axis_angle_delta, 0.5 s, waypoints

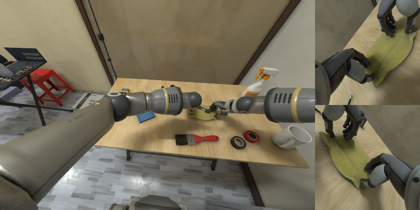R 677 -289 18, -3 0 -100, 95 32 -3, 26, tips 13 20 105, 18 59 105, 3 59 106, -11 59 103, -23 61 92. L 682 -154 19, -2 0 -100, -95 30 2, 26, tips 13 -20 104, 18 -58 105, 3 -59 105, -10 -59 102, -23 -60 92. Camera 277 7 528, 64 6 -76, 10 -99 0

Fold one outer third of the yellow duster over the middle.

right position: 6.0 -0.3 2.8; rotation: -0.36 -0.93 0.10 0.9; thumb: 0.0 0.0 0.0; middle: 0.0 0.0 0.0; little: 0.0 0.0 0.1
left position: 5.6 0.2 2.8; rotation: 0.12 -0.99 -0.11 1.0; gripper: 2.6; thumb: 0.0 0.0 0.0; index: 0.0 0.0 0.0; middle: 0.0 0.0 0.0; ring: -0.1 0.0 0.1; little: 0.0 0.0 0.1
